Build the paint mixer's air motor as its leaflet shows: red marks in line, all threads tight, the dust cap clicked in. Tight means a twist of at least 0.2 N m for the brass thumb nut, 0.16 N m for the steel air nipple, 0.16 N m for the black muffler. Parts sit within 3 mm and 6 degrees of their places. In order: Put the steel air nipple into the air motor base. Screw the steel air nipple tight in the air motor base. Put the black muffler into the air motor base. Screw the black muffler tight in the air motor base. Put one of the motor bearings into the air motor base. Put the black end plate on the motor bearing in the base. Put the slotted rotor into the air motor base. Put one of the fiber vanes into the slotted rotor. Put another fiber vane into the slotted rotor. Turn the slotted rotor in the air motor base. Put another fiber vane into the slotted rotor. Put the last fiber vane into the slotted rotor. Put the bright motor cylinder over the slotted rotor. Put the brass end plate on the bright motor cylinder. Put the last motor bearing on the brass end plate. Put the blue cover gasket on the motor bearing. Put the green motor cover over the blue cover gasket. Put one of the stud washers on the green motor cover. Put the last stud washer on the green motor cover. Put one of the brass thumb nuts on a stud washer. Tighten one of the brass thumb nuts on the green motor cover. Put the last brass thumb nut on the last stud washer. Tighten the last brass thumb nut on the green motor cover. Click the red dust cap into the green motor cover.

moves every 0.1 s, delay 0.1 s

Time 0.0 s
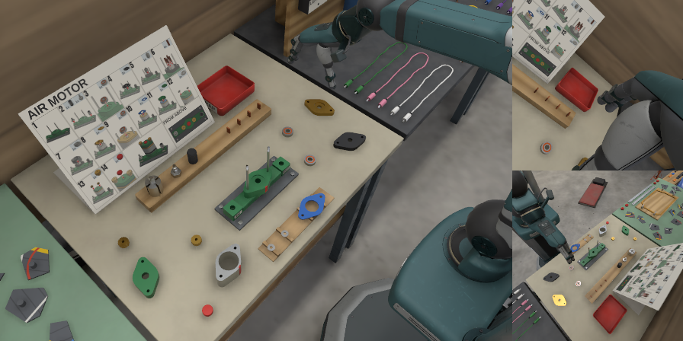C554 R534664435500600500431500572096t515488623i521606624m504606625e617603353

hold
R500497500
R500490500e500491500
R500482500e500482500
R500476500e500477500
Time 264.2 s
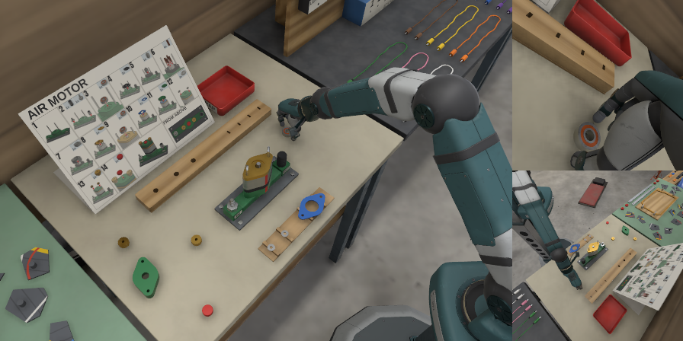C554 R526735453499600502449498586026t516518625i515575626m506543575e578625372

Rt500506500i500494500
Ri500495500
Rt500506500i500494500
Rt500507499i500493499
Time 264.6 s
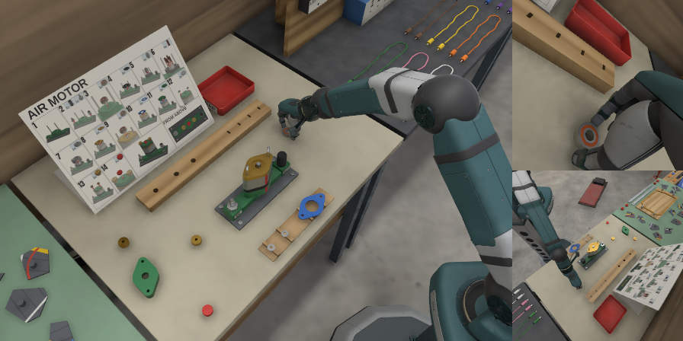C554 R526735453499600502449498586020t515521625i515569626m506543575e578625372

Rt500508499i500494500
Rt500505499i500497499
Rt500509498i501494498m500500498
Rt501512497i502490497m500500497
R500499500t501514497i502489497
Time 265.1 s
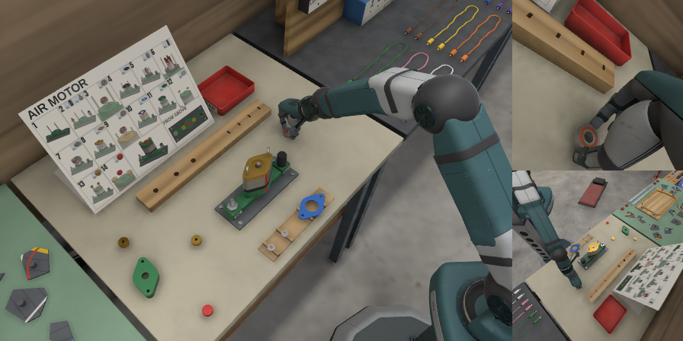C554 R526735453499600502449498586017t515522625i515566626m506543574e578625372

R500492500m500500497
R500489500t500510498i501491498m500500497
Rt500507499i500494499m500500497
R500498500t500505499i500495499m500500497
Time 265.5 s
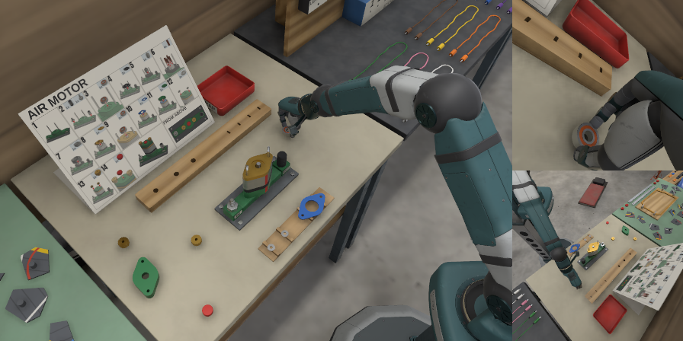C554 R526733453499600502449498586016t515524624i516565625m507544570e579624371

Rm500500497
hold
R499494497
R496484491500499500500
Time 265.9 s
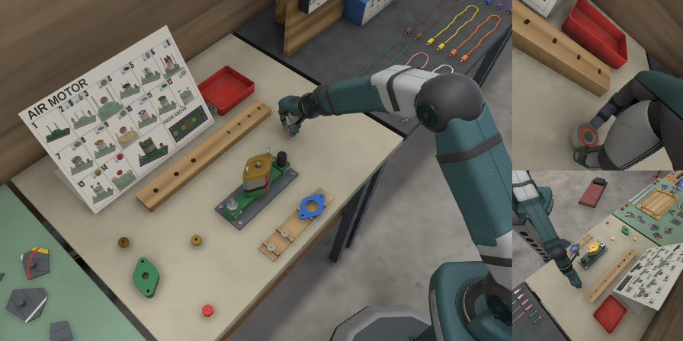C554 R526732453499600502449498586016t515523624i515566626m507544567e579624371

R492473480500497500500
R488465469500495500500
R485462462500494500500
R484462459500493500500t500507499i501493498
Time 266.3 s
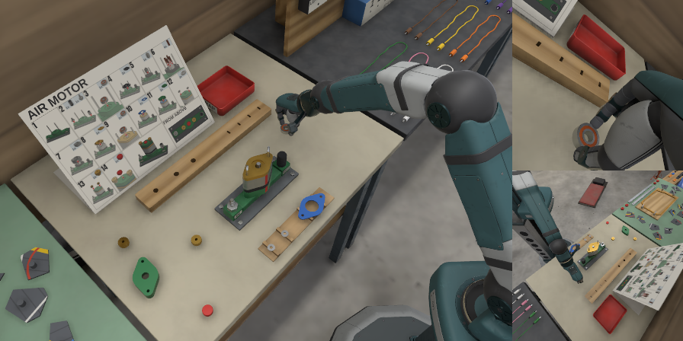C554 R523723446498600502446497584016t515523624i515566626m507544567e580616364

R483462459500493500500t500508499i501492498m500501499
R483460459500493500500t500509499i501491498m500501498
R483460460500492499500t501511498
R483459459500492499500i502489497m500500498
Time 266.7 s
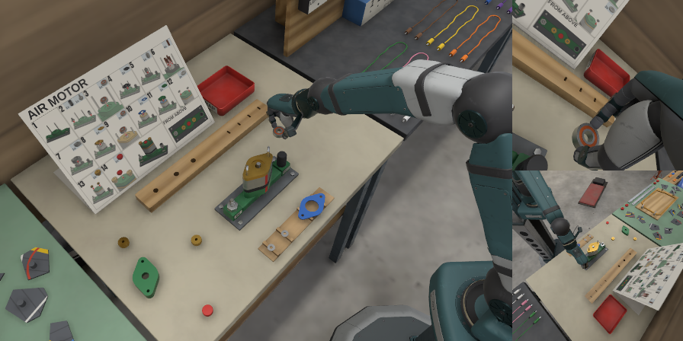C554 R517707430498600503438496578016t515523625i515565625m507544566e583606351

R481466457500492500500t501512497m500500498
R477478452500491500500
R478493455500491500500
R483507466500493500500
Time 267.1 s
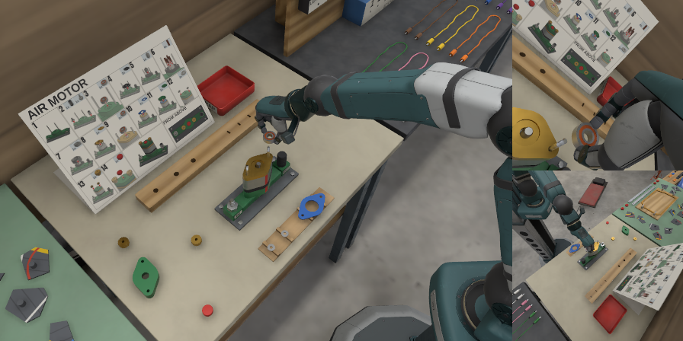C554 R509694412498600503429496570015t515524625i515565625m507545563e588599339

R489515479499496500500
R494517490499498500500t501510498i501490497
R496515496t501506499i501493498
R498513499t500505499i500495499m500500501
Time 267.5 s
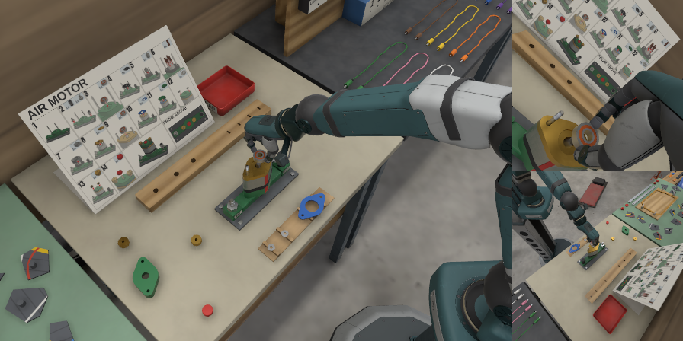C554 R505698403498600503424496565015t515524624i515565625m507545563e586599337

R499509500m500500502
Rm500500503
R500501500
hold
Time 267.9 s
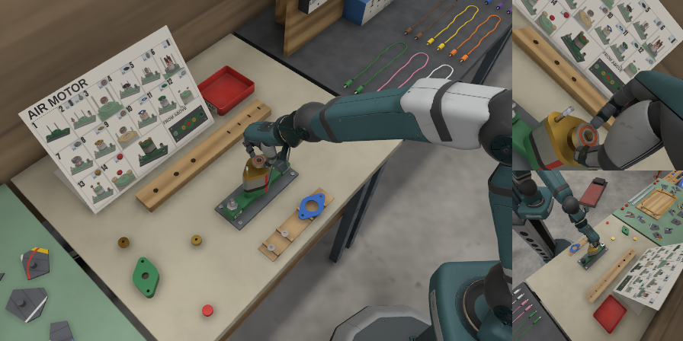C554 R504702403498600503424496565016t515524625i515566626m507544565e584600338

hold
R500501501
R500502503
R500504503
R500505501500500500500
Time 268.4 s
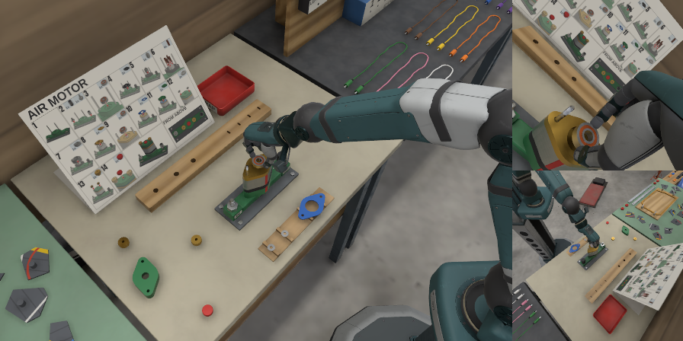C554 R504702403498600503424496565016t515524624i515566626m507544566e584600339

R501504500
R500503500
R500503500
R499503500
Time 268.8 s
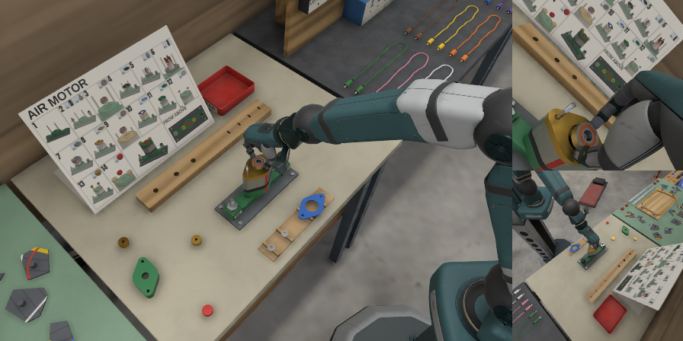C554 R504704404498600503424496565016t515524624i515566626m507544566e583601339

hold
hold
hold
R499500500501497498500
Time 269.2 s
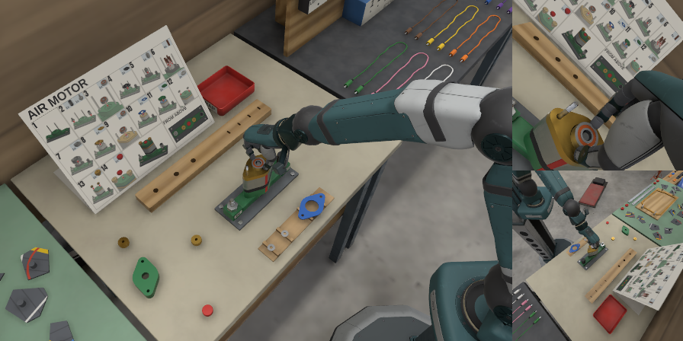C554 R504705404498600503424496565016t515524624i515566626m507544566e583601339

R499500500502495497500
R499502500503495497500
R499503500502496498500
R499503499
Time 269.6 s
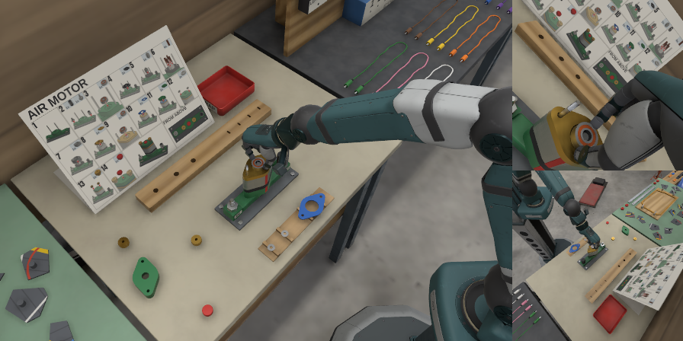C554 R504705404501600505421497561016t515524624i515565626m507544566e582601340

R499503499500499499500t500506499i501493498
R499503499t501507499
Rt501506499i501494498m500500499
Rt500502500i500498500m500500499
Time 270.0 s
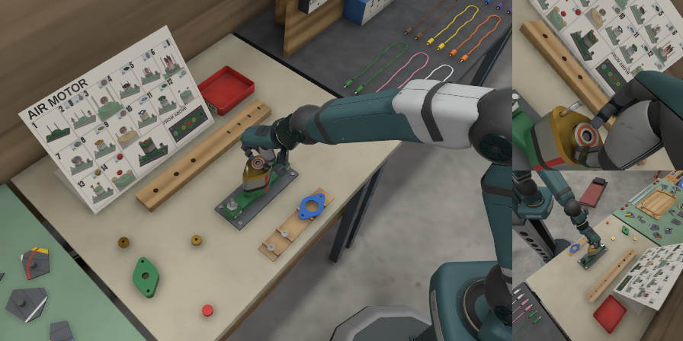C554 R504705403502600506419498559015t514524624i515565625m507544566e582601340

R499503500t500499500i500502500m500500501
Rt500496500i500504500m500500501
Rt501494500i500505500
Rt501490500i500510500m500500502
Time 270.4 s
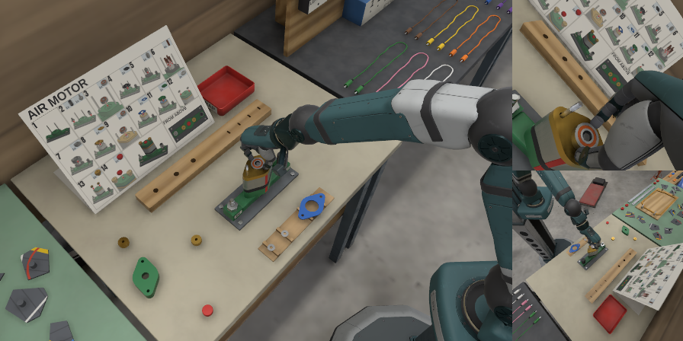C554 R503705403502600506419498559017t514523624i515567625m507544566e582601340

Rt502490500i500508500m500501503
R500502499t502490500i500505500m499500506
Rt502492501i500501500
Rt500499501m500499504
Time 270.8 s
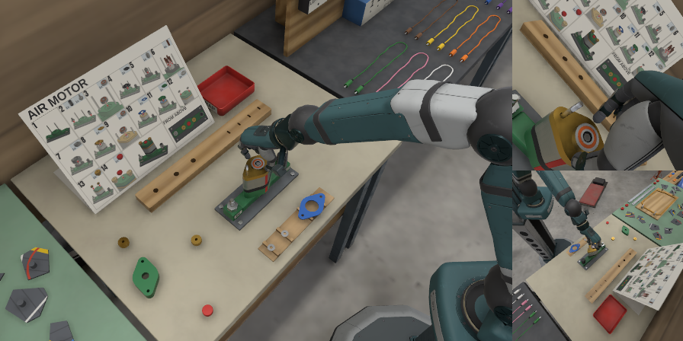C554 R503706403502600506419498559030t515515624i515576625m507545569e582601340

Rm500500502
Rt500504500
Rt500504500m500500501
Rt500504500
Rt500504500
Rt500504499
R501501500498504502500t500504499
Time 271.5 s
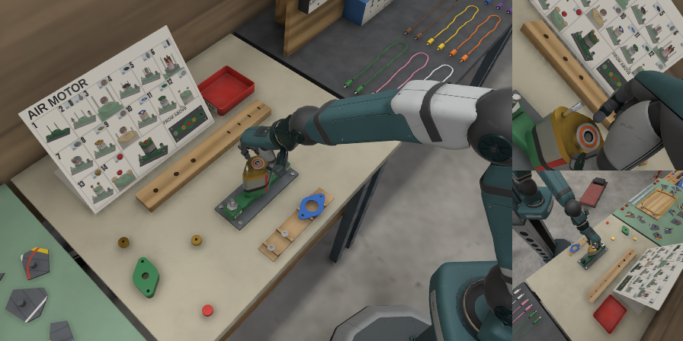C554 R503706403502600506419498559030t515515625i515576625m506544574e582601340

R503501499495508504500t500506500i500495500
R503501499496507503500
Rt500504500i500495500
Rt500504500i500499500
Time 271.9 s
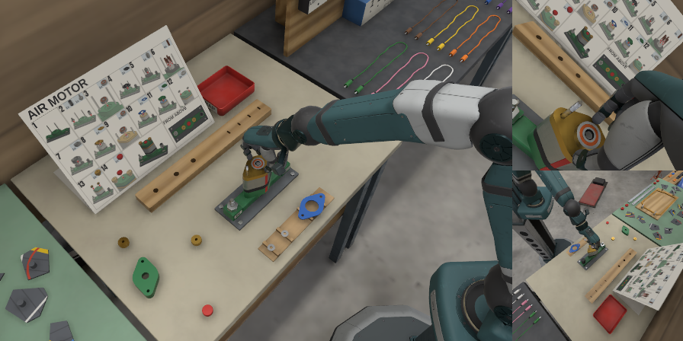C554 R504706403499600501424498565024t515520624i515574626m506544574e582601340

Rt500505500
R500501499t501501500i501497500
R499502499t501502499i501494499
R499502499t501501499i501496499
Rt501499500i500499500
Rt501497500i500501500
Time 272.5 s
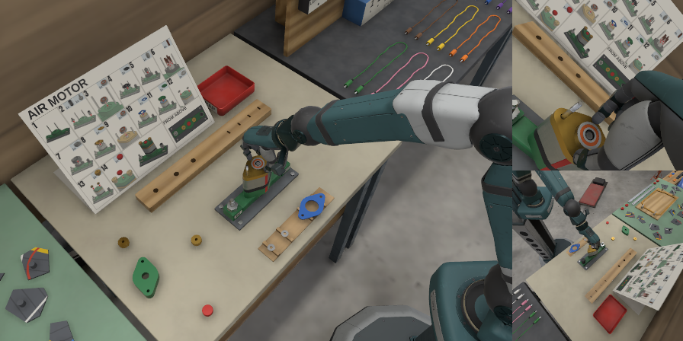C554 R504706403498600501424498565023t514521624i515574626m506544574e582601340

Ri500502500
Rt501496501
hold
Rt501496501
hold
Rt501496500
Rt501496500
Rt501504500i500495500
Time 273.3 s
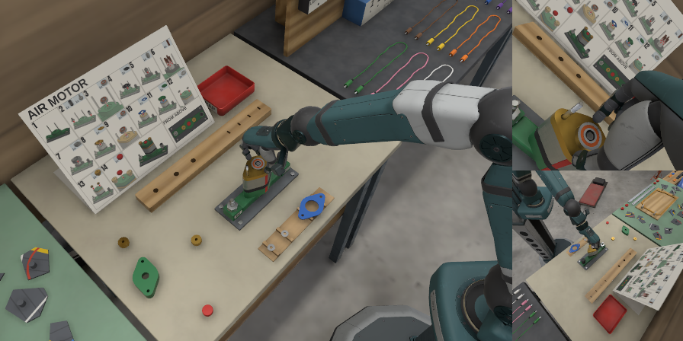C554 R504706402499600501424498565026t515518624i515576626m506544574e582601340

R500501500
Rt500505500i500495500
R500501500t500505500i500499500
R500501499t500505500
R499501499t500503499i500495499
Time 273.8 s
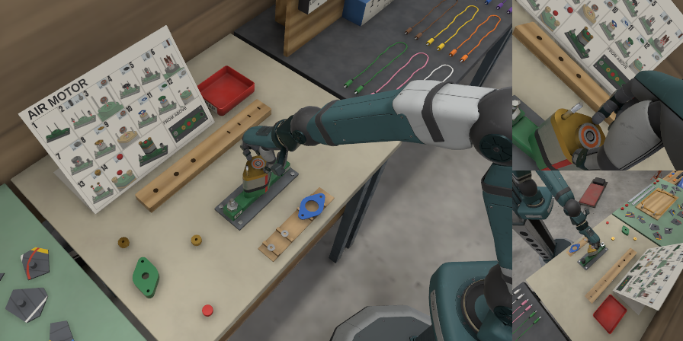C554 R504706402499600501424498565023t515521625i515574626m506544574e582601340

Rt500504499i500492499m500500499
Rt501502499i501494499
Rt501499500i501499500m500499500
R500501499t501498500i501501500m500500501
Rt500497500i500502500
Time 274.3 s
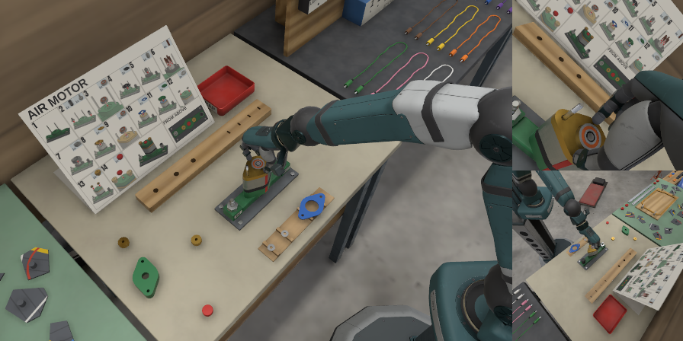C554 R504706402498600501424498565024t515520624i515575626m506544574e582601340

hold
Rt501496500
hold
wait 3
R501492500
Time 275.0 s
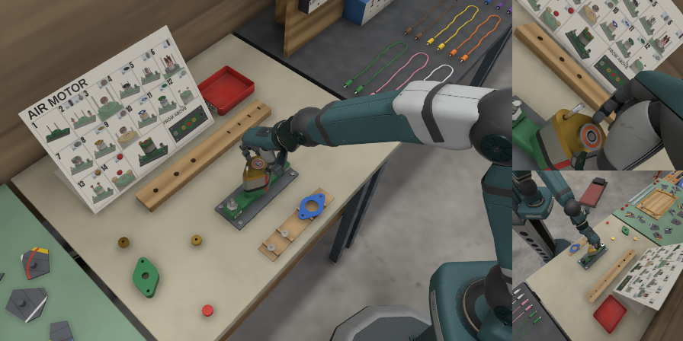C554 R504706402498600501424498565028t516517624i515576626m506544574e582601339

R504484500t500498501i500501500
R510484498t500499500
R518489494500501500500t500496500i500505500
R530492490501502500500
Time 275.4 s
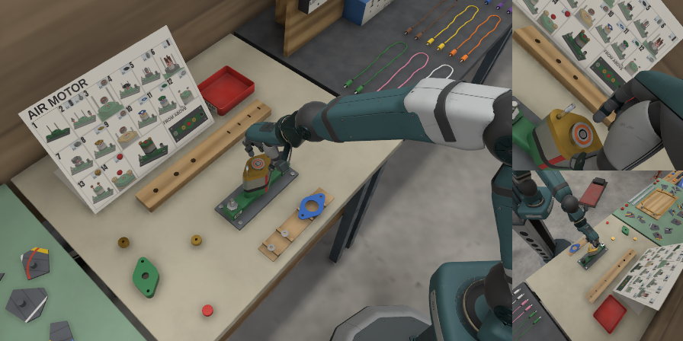C554 R506701401499600502424498565030t515515625i515577626m506544574e585599337

R541495487t500496500i500505500
R541507486502502499500t500496500i500504500
R536523488t500495500i500505500
R531536490501502499500i500505500
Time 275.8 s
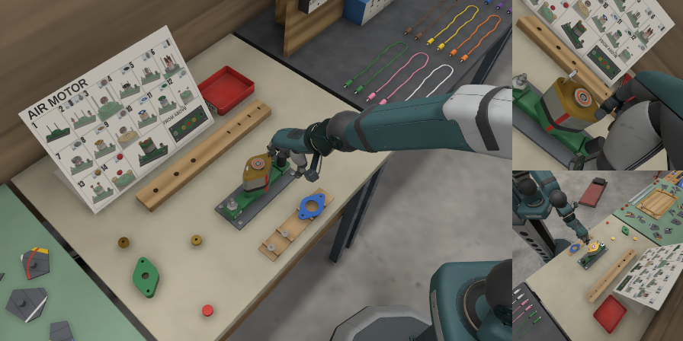C554 R521701396499600504426496567037t515511624i515583626m506544574e595595331

R530541490t500495500i500505500
R529541491500502499500
R526540492500502499500t500497500i500503500
R519532494
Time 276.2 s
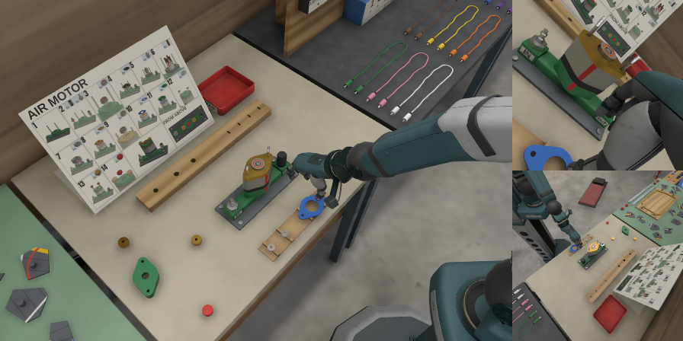C554 R534720391500600505428497570045t515506624i515588626m506544574e593596335

R512524496
R506520497
R503518498500500500500
R501512499
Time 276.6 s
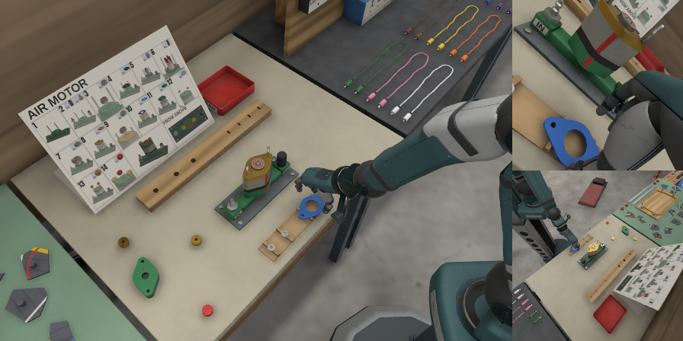C554 R538728390500600505429497570047t515505624i515589626m506544574e589598339

hold
hold
hold
R500506501
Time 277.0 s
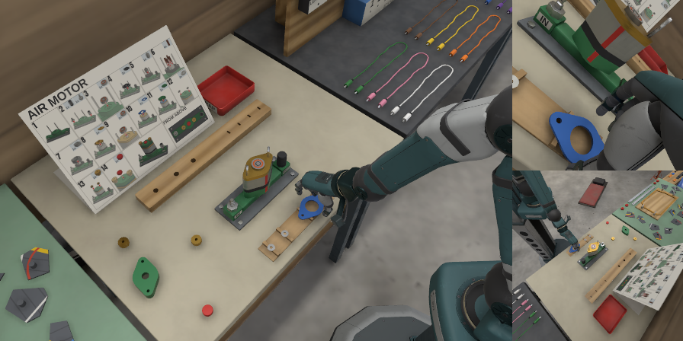C554 R538730390500600505429497570047t515505624i515589626m506544574e588600341

R499512501
R499511501
R500505500
hold
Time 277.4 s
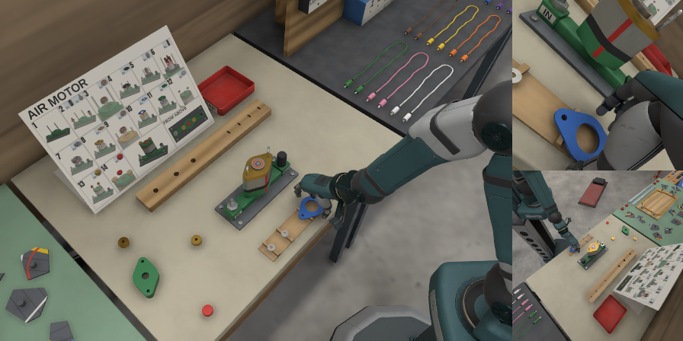C554 R537734390500600505429497570047t515505624i515589626m506544574e585601343

hold
Rt500505500i500497500
hold
R500500500t500505500
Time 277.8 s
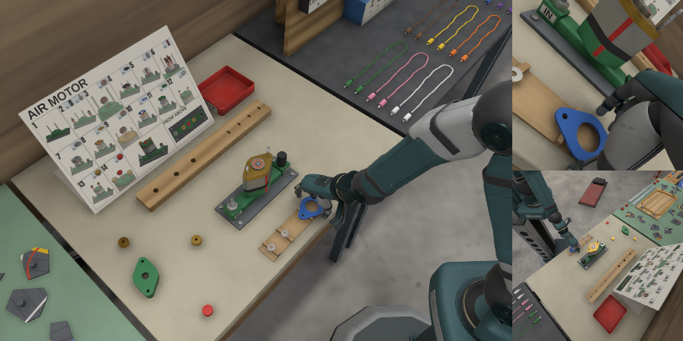C554 R538734390500600505429497570044t515507624i515588626m506544574e585601343

Rt500504500i500497500
Rt500504500i500497500
Rt500504500i500497500
Ri500497500
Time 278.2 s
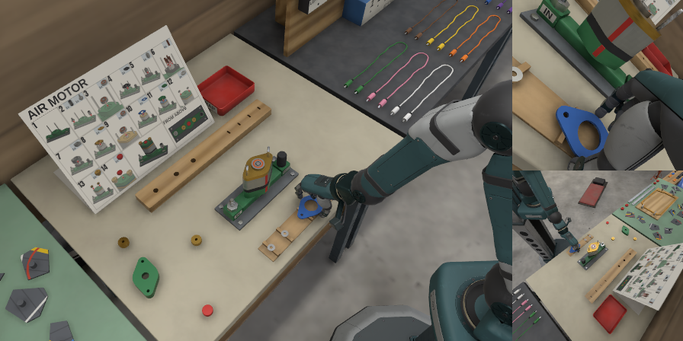C554 R538734390500600505429497570037t516512624i515584626m506544574e585602344

Rt499503500i500496500
Rt500499500i500500499
R500497500t500504500i500497500m500500499
R500494500t501508499i501493499m500500497
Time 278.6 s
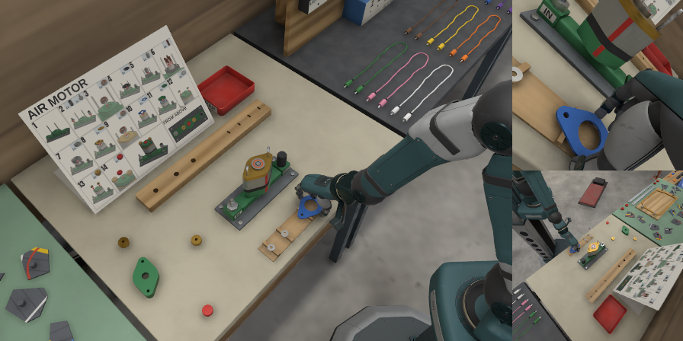C554 R538734390500600505429497570036t515512624i515583625m506544574e585602344

R500492500t501510499i501491500
R500493500m500500497
R500495500t501511499i501489499m500500497
Rm500500497
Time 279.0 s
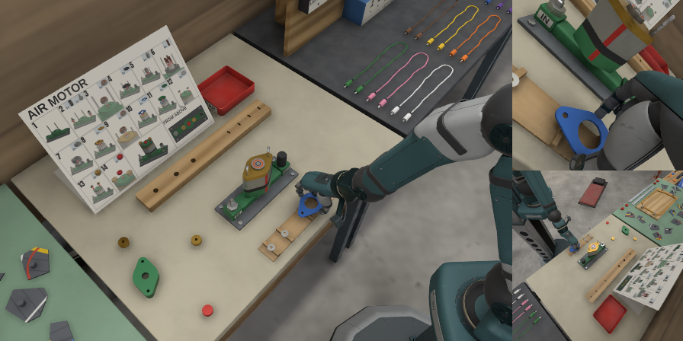C554 R538731390500600505429497570034t515514624i515582625m506544571e587600342

Rm500500497
hold
R499498500m500500497
R496490502
R490479504499500501500
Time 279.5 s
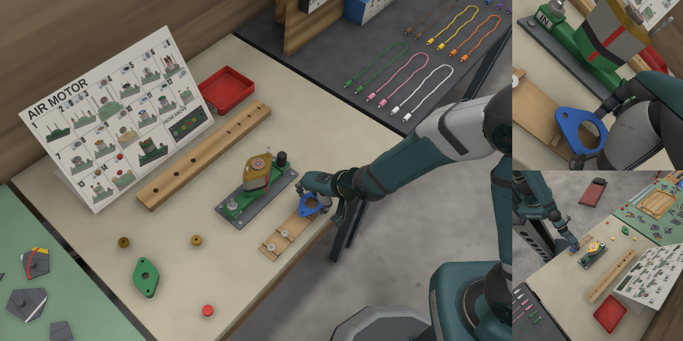C554 R537730390500600505429497570034t515514624i516581625m506544567e587600341

R483469506m500500497
R476463508498500501500
R473458511497501501500
R472455513497501502500
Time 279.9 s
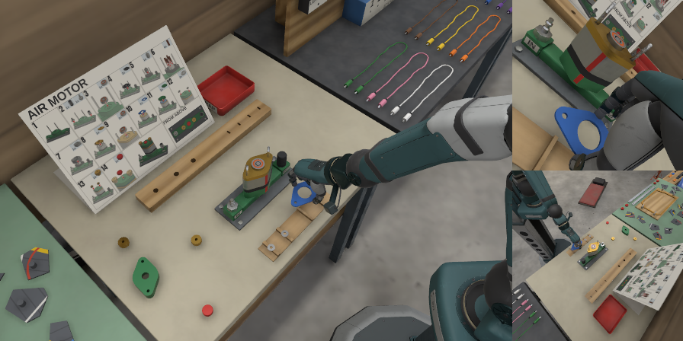C554 R531719392499600503429497570034t515514624i516581625m506544564e591597336

R471455512498501502500
R469458511497501502500
R465463513497502502500
R463469514497502502500
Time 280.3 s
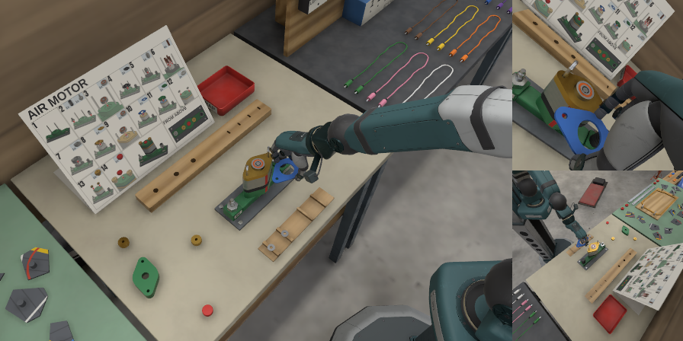C554 R519701397497600500430498571034t515514624i516581625m506544563e594595332

R468478512498501502500
R475488509498501502500
R484499505
R491507502
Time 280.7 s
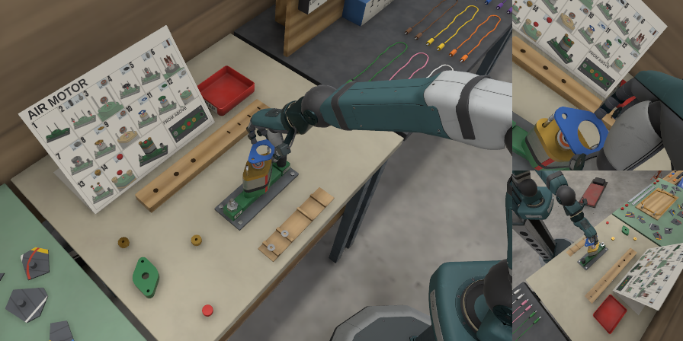C554 R506691402495600496432499573034t515514624i516581625m506544563e589597334

R496511500
R499511500
R500507500
hold
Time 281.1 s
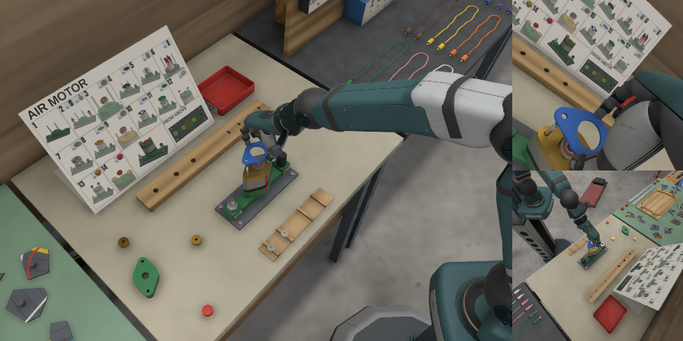C554 R504695403494600495432499573034t515514624i516581625m506544563e587598336

hold
hold
R500501499499501501500
R501503498499502501500
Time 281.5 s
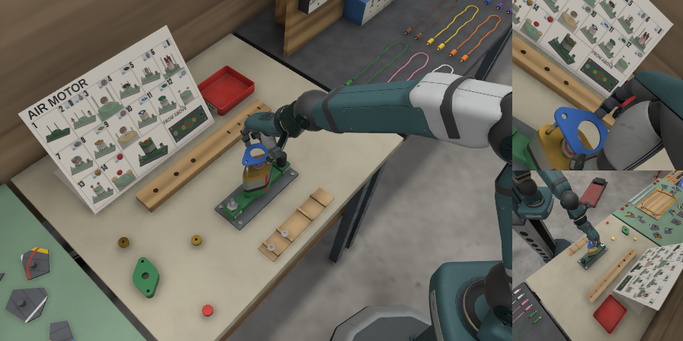C554 R504696403494600495432499573034t515514624i516581625m506544563e586599337

R501505498t502512499i500490500m500501500
R500506499
R500507500
R500507500
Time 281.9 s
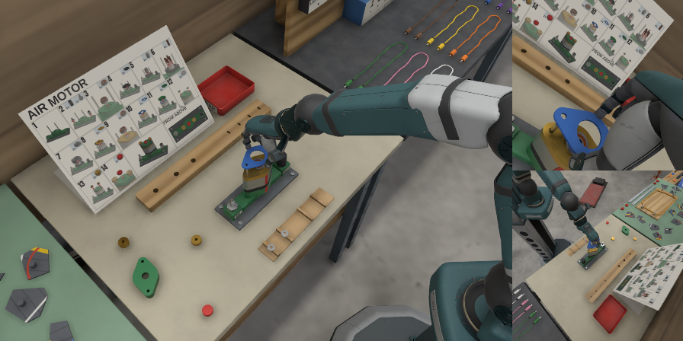C554 R504698402493600495433499574034t516515624i515582626m506545563e586599337

R500505500
hold
Rt499510498i501490498
Rt499510498
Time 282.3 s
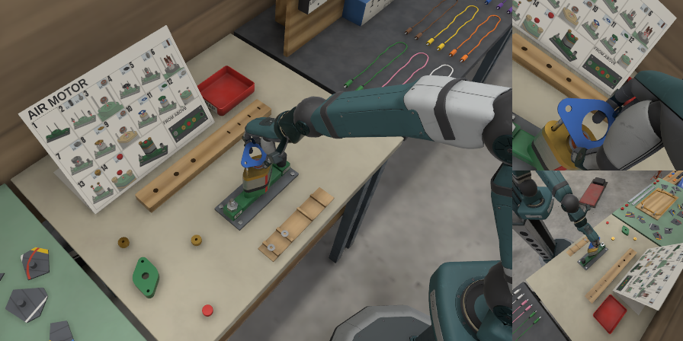C554 R504699402493600495433499574024t517521624i515575625m506545563e585599337

Rt499511498
R500497500t499508499i500494499
R501493499t500505500i500496500
R505492497t499497502i499502502m500499511
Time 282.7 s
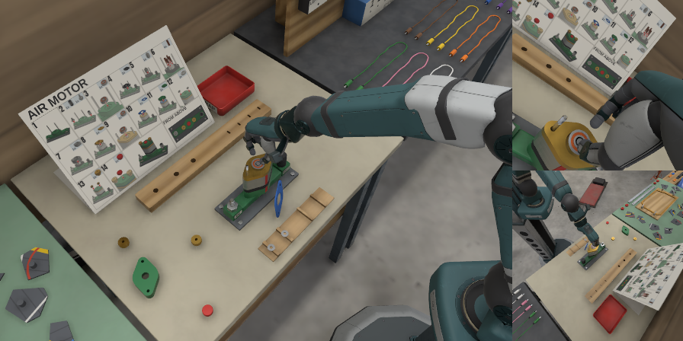C554 R504698402493600495433499574008t516532622i516564623m506545563e585599337

R511494493499501500500t499498502i499501502
R520498489499502500500t499499501i499500501
R526500485t500503500i500496500
R531504485500502500500t500504500i500495500
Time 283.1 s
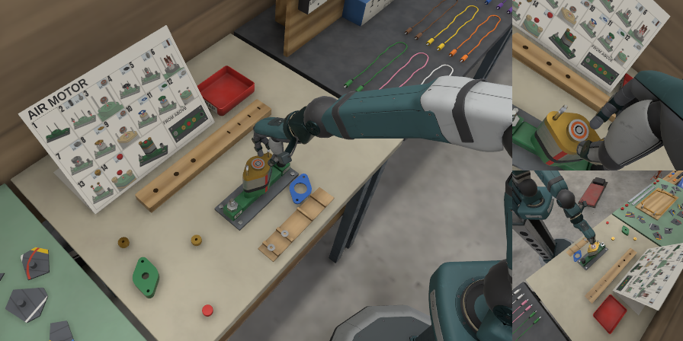C554 R510697399493600494434499575009t515531624i515565625m506544573e589597334

R533508486500503500500t500504500i500496500
R533513488499504500500i500495500
R533516489499504500500t500503500i501495500
R532519490500504499500t500503500i501495500
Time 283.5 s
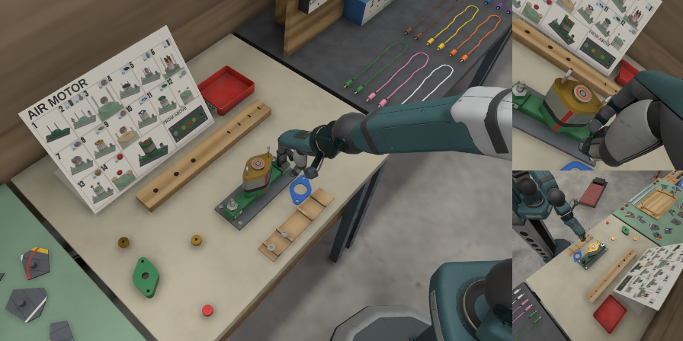C554 R523701393492599494438499578002t515535624i516560625m506544574e597594329

R531521492500504499500t500503500i501495500
R528524495500504499500t500503500i501495500
R524525497500503500500t499503500i500495500
R517525498500502500500t500503500
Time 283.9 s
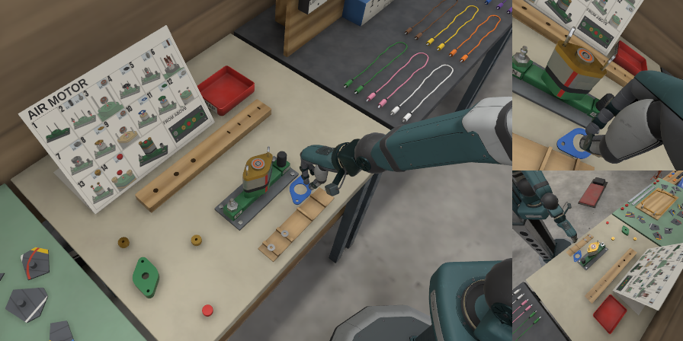C554 R535709390492599495442499581000t515538624i517554626m506544574e600593327

R511524499500502500500t500501500i500497499
R506524500t501506498i502493497m500500499
R503525501t501510497i502489496m500500497
R501525500t501511496i502489496
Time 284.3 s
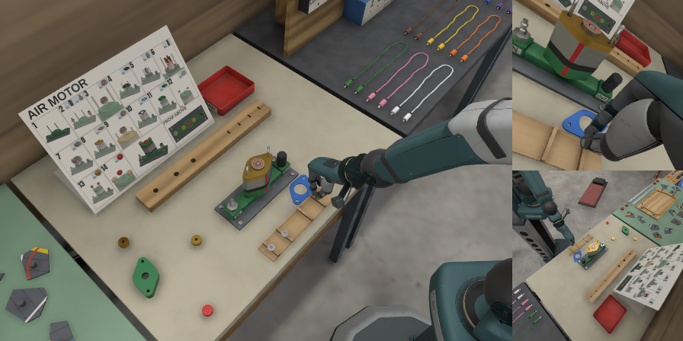C554 R539719389491599495444499583000t515540624i517551625m506544573e596595332

R500524500t501510497m500500497
R499523500m500500497
R499521500m500500497
R500513500m500500497
